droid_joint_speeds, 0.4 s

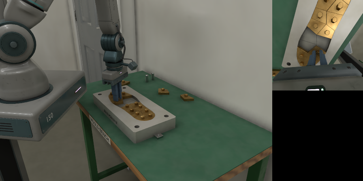R joints -39 34 6 140 -31 6 93, 289 226 838, 1 1 -100, -32 -95 -1, 12. Torso joints 562. Base. Camera 531 -580 1231, -18 90 -40, 98 18 -4

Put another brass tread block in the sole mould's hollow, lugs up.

[-0.04, 0.02, -0.03, -0.01, 0.00, -0.01, 0.02, 0.80, 0.000, 0.000, 0.000, 0.000]
